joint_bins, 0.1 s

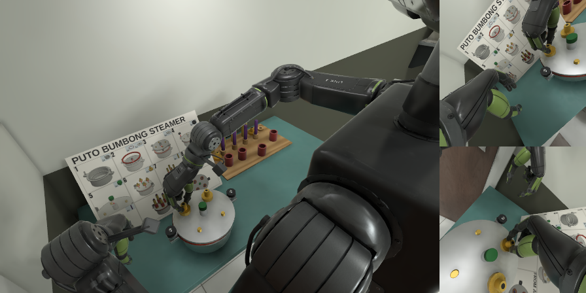R joints 88 0 -103 85 82 -40 11, 404 193 940, -1 0 -100, 19 98 0, 0, tips 5 36 125, 23 56 125, 6 45 74, -10 41 65, -22 39 59. L joints 8 25 33 126 49 -111 -22, 369 369 972, 0 0 -100, -93 36 0, 41, tips 15 -19 124, 23 -75 125, 6 -75 125, -10 -40 66, -22 -39 60. Torso joints 462. Base. Camera 11 356 1470, 61 -49 -62, -66 -75 -6

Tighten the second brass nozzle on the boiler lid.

128 128 128 128 128 128 128 2 128 128 128 128 128 128 128 128 128 128 128 128 128 128 128 128 128 128 128 128 128 128 108 128 128 128 128 128 128 128 128 128 128 128 128 128 128 128 128 128 128 128
